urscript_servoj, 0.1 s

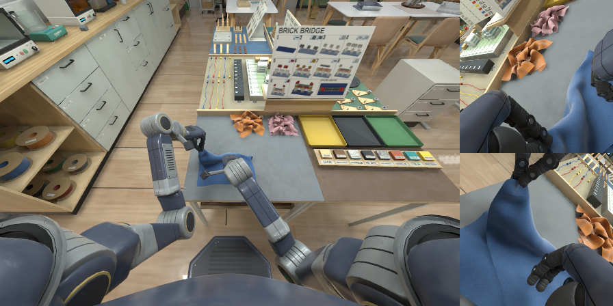R joints -44 10 6 102 -18 -79 26, 431 8 38, 0 0 -100, 99 15 0, 28, tips 15 26 125, 24 68 125, 6 68 125, -10 40 66, -22 39 60. L joints -19 29 26 97 15 -98 -43, 512 133 113, 0 0 -100, -75 66 0, 0, tips 14 -43 124, 26 -47 125, 6 -50 125, -10 -43 56, -22 -42 51. Torso joints 533. Base. Head 0 54. Camera 106 0 644, 58 0 -81, 0 -100 0
servoj([-0.7616, 0.1729, 0.1115, 1.7819, -0.3153, -1.3730, 0.4620]) # right
rq_move(182) # right
set_thumb([0.015, 0.026, 0.125]) # right
set_index([0.024, 0.068, 0.125]) # right
set_middle([0.006, 0.068, 0.125]) # right
set_ring([-0.010, 0.040, 0.066]) # right
set_little([-0.022, 0.039, 0.060]) # right
servoj([-0.3235, 0.5021, 0.4501, 1.7007, 0.2551, -1.7028, -0.7526]) # left
rq_move(255) # left
set_thumb([0.014, -0.043, 0.124]) # left
set_index([0.026, -0.047, 0.125]) # left
set_middle([0.006, -0.050, 0.125]) # left
set_ring([-0.010, -0.043, 0.056]) # left
set_little([-0.022, -0.042, 0.051]) # left
set_torso([0.533])
set_base([0.000, 0.000, 0.0000])
set_head([0.0013, 0.9492])

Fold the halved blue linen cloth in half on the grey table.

servoj([-0.7579, 0.1485, 0.1106, 1.7476, -0.3155, -1.3154, 0.4795]) # right
set_index([0.023, 0.069, 0.125]) # right
set_middle([0.007, 0.068, 0.126]) # right
set_ring([-0.010, 0.040, 0.067]) # right
set_little([-0.021, 0.039, 0.060]) # right
set_thumb([0.019, -0.072, 0.110]) # left
set_index([0.020, -0.036, 0.120]) # left
set_middle([0.005, -0.037, 0.118]) # left
set_ring([-0.010, -0.042, 0.056]) # left
set_little([-0.021, -0.042, 0.051]) # left
